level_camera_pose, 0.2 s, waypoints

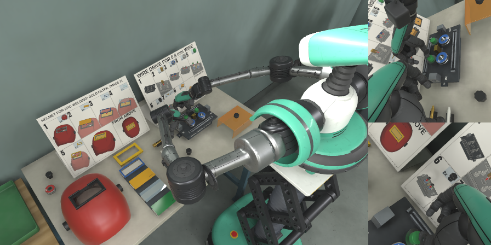R -13 931 934, -1 100 -1, -90 0 44, 15, tips 13 26 123, 15 69 125, 6 43 74, -10 40 66, -21 39 59. L -42 875 768, -1 100 0, -28 0 -96, 36, tips 15 -12 124, 15 -81 126, 6 -44 74, -10 -40 66, -21 -39 59. Base. Camera 1032, 0 73 68, 100 0 0
R497733484499600499410500544015t500500500i500500500m500500500r500500500l500500500 L489719442499600500472500404036t500500500i500500500m500500500r500500500l500500500 B500500500

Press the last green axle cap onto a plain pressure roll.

R497736484499600500410499545016t504498502i499499500m500499499l501500499 Lt500499500
